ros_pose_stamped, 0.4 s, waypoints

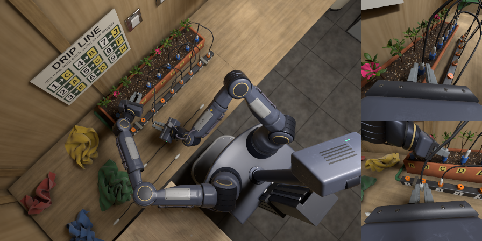R 515 178 116, 82 27 -50, 31 -95 0, 11. L 688 135 124, 43 -75 -50, -87 -50 0, 19. Base. Camera 266 260 1307, 14 -15 -98, -72 -69 0
right_pose: {position: {x: 0.5151, y: 0.1784, z: 0.1161}, orientation: {x: -0.856, y: -0.133, z: -0.493, w: 0.078}}
right_gripper: {position: 0.0106}
left_pose: {position: {x: 0.6881, y: 0.1353, z: 0.1245}, orientation: {x: 0.750, y: -0.432, z: 0.434, w: 0.251}}
left_gripper: {position: 0.0186}
base: {forward: 0.0000, left: 0.0000, turn_left: 0.000}

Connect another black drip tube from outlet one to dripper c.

right_pose: {position: {x: 0.5153, y: 0.1802, z: 0.1162}, orientation: {x: -0.856, y: -0.133, z: -0.493, w: 0.078}}
right_gripper: {position: 0.0000}
left_pose: {position: {x: 0.6637, y: 0.1832, z: 0.1431}, orientation: {x: 0.750, y: -0.431, z: 0.434, w: 0.251}}
